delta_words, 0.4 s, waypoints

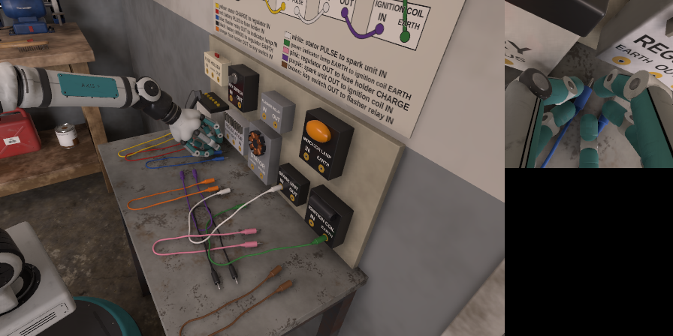R -94 517 814, 67 71 22, 8 22 -97, 28, tips 0 -22 147, 20 -7 147, 13 17 147, -13 18 146, -21 -7 147. Base. Camera 553, 3 59 80, 100 -5 0

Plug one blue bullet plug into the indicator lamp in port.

R down 11 away 1 cw 2 tipright 1 open 1t500500500i500500500m500500500r500500501l500500500
